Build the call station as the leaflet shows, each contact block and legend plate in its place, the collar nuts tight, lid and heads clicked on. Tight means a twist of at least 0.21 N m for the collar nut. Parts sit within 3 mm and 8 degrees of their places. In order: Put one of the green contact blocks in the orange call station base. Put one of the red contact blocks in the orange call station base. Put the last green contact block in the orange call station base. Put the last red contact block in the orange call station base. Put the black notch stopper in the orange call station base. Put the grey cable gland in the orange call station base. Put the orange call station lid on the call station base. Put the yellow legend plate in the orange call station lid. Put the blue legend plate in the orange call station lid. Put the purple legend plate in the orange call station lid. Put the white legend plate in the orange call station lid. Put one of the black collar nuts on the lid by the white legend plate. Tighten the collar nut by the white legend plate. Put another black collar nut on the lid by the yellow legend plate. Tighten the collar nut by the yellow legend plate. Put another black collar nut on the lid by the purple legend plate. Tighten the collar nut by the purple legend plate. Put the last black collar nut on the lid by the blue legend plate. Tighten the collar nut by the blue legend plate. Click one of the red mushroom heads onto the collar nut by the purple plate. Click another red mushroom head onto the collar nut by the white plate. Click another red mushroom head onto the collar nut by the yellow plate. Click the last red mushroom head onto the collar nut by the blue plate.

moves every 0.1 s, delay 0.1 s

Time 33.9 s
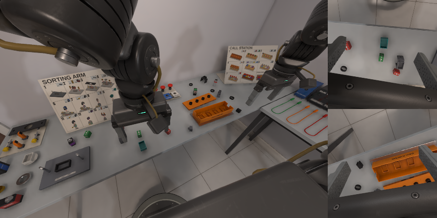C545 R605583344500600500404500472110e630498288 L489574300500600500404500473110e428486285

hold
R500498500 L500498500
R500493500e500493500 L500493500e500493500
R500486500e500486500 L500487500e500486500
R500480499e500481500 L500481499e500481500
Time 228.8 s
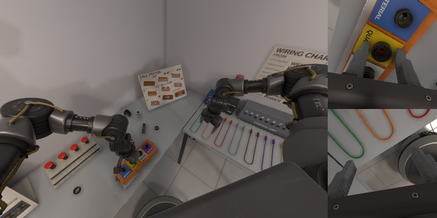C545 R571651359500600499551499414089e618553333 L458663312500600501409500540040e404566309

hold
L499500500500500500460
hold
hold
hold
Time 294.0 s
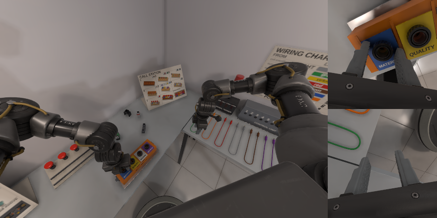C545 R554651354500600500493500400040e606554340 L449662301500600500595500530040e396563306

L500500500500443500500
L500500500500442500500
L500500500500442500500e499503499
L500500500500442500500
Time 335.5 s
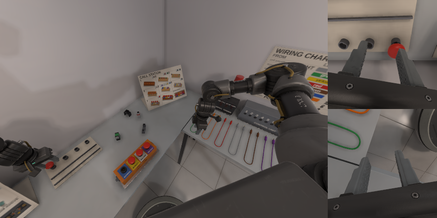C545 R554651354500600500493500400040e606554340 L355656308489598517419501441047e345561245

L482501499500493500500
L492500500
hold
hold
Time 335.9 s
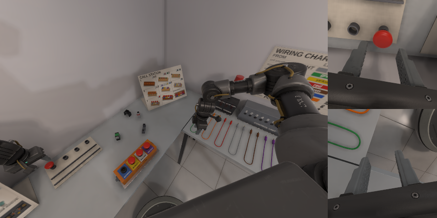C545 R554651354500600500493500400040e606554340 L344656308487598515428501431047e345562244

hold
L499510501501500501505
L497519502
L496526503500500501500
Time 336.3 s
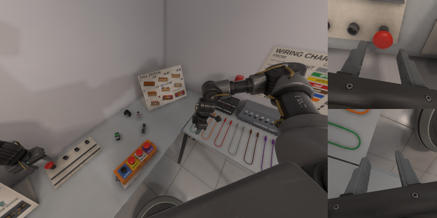C545 R554651354500600500493500400040e606554341 L343659308486598516428500431052e345562244

L496528504e504510511
L497524504
L497517503
L499508501
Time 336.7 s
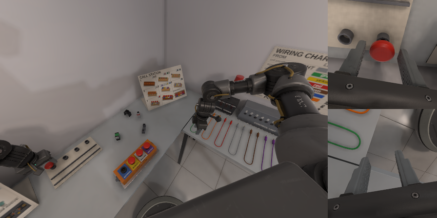C545 R554652354500600500493500400040e606554340 L342669310485598515428500431052e346567248

hold
hold
L500500500
hold
L500500500500500500460
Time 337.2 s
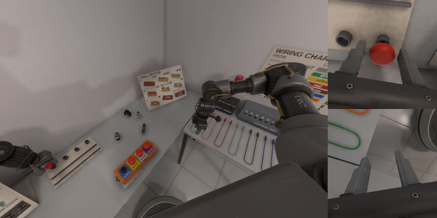C545 R554652354500600500493500400040e606554340 L342670310485598515428500431052e347568249

L500500500500500500460
L500500500500500500460
L500500500500500500461
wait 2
L500493500
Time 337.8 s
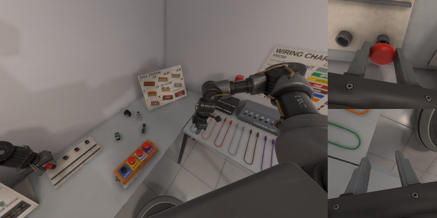C545 R554652354500600500493500400040e606554340 L342671310485598515428500431038e347568249

L500482500
L501468500
L503456500
L512457501500505500500
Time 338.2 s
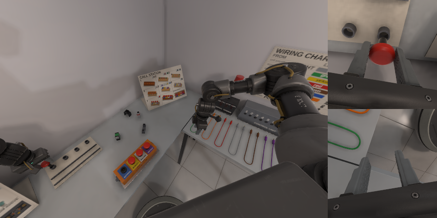C545 R554652354500600500493500400040e606554340 L342661310485598516428500431038e346565247

L527469504500512500500
L539484506499517500500e501489507
L544493507499518500500
L545497507499519500500
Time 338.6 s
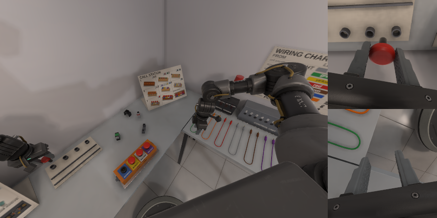C545 R554651354500600500493500400040e606554341 L352650312487598518419500442038e345559246

L546499506500519499500
L546499506500519499500
L546499505500519500500
L546498503500520500500
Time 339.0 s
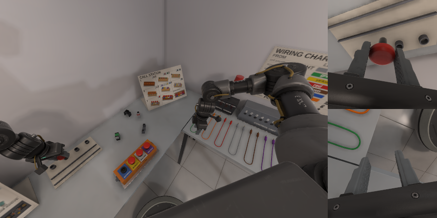C545 R554652354500600500493500400040e606554341 L373649314493598520405500469038e347559252

L547498501500519500500e508499521
L548498499500519500500e509497523
L549499497499519499500
L549499495499520499500
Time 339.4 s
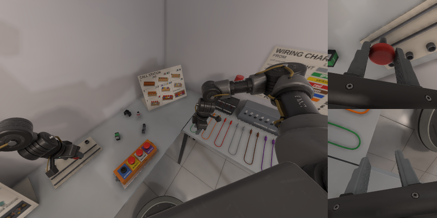C545 R554652354500600500493500400040e606555340 L393649314499598522400499497038e350559260

L549499494500519500500
L549498492500519500500
L550498490500519500500e521500532
L551499488500519500500e522500534
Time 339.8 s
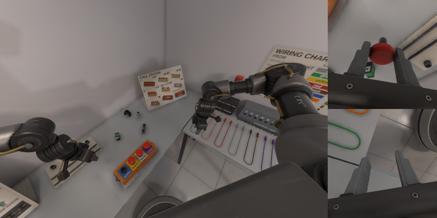C545 R554652354500600500493500400040e606555340 L413648311505598521403500524038e357560271

L551498487500519500500
L551498486499519500500
L551499486499519500500
L546502488499518499500
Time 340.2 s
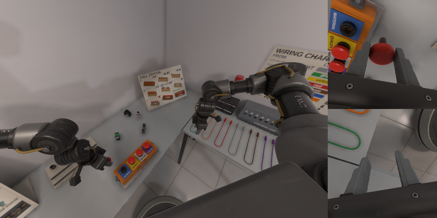C545 R554651354500600500493500400040e606554340 L434647305510598518413499550038e368560286

L538506490500515499500
L526510493500510500500
L514514495500505500500
L504512498
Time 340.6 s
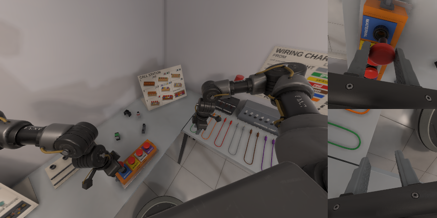C545 R554651354500600500493500400040e606554340 L448650301513598516424500565038e380564297

hold
L500501500
hold
hold
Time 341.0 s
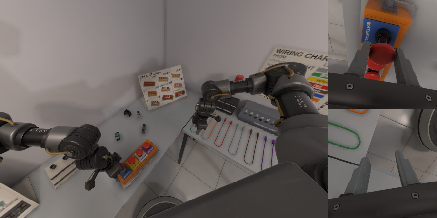C545 R554651354500600500493500400040e606554340 L449653301514598516424500565038e382568297

hold
hold
L499501500500501500500
hold
L500502499
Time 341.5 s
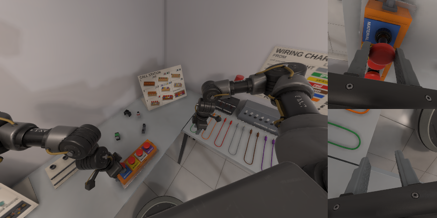C545 R554651354500600500493500400040e606554340 L449653301514598516425500566038e381568297

L500502500
L500503500
L500504500
L500505500
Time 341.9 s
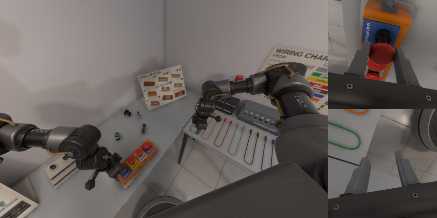C545 R554651354500600500493500400040e606554340 L449654301514598516425500566038e381569297

L500504500
hold
hold
hold
L500505500e500501500
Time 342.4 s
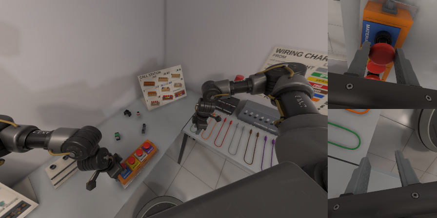C545 R554651354500600500493500400040e606554340 L449655301514598516425500566038e381570296

L500508500
L500509500
L500509500
L500509500
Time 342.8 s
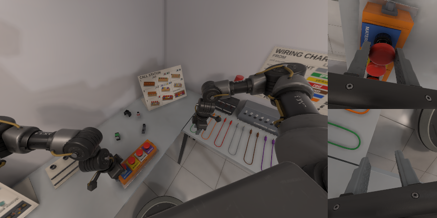C545 R554652354500600500493500400040e606555341 L449658301514598516425500566038e381571296

L500511500
L500513500
L500512500
L500509500
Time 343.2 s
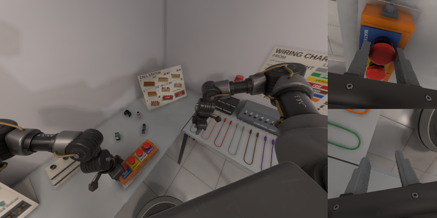C545 R554652354500600500493500400040e606555341 L448660301514598516425500566038e381574296

hold
L500503500
L500500500
L500499500
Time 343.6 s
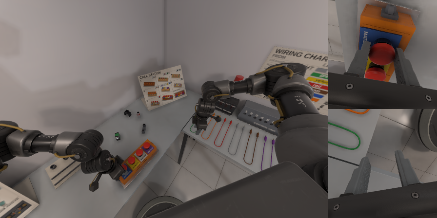C545 R554652354500600500493500400040e606555341 L448661301514598516425500566038e381575295

hold
hold
L500499500500500500510
L500499500500500500509
hold
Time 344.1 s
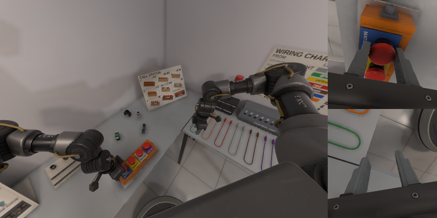C545 R554652354500600500493500400040e606554340 L449661301514598516425500566038e381575295

hold
hold
hold
L499494500
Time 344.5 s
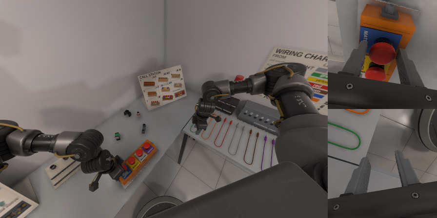C545 R554652354500600500493500400040e606555340 L449661301514598516425500566047e381574295

L499482500
L491475504499500501500
L477477512498500502500
L461485518496500503500
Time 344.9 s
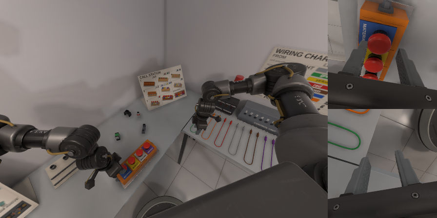C545 R554652354500600500493500400040e606555340 L446653303513598515425500566047e380569296

L452494523495500504500
L449500525494500505500e479485482
L448501526494500505500
L450501525495500505500
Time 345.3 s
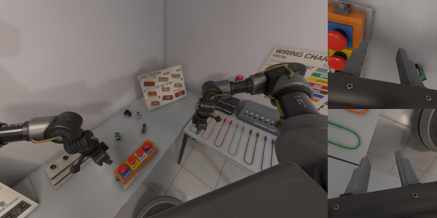C545 R554652354500600500493500400040e607554341 L427651312507599508425500566047e370561288

L451501524495500505500
L457502520496500504500
L468501515497500503500
L480500510
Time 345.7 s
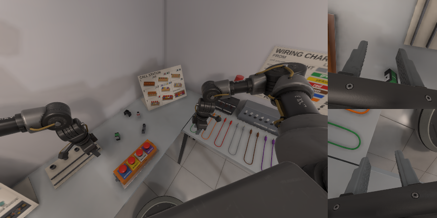C545 R554652354500600500493500400040e606554340 L408652322502600501425501566047e366558284

L491500505
L498500501
hold
hold
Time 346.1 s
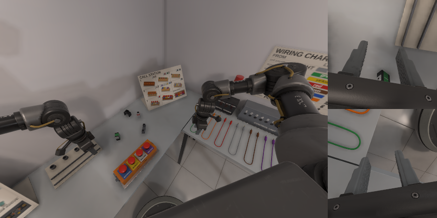C545 R554652354500600500493500400040e606554340 L404652324501600500425501566047e366558284

hold
hold
hold
hold
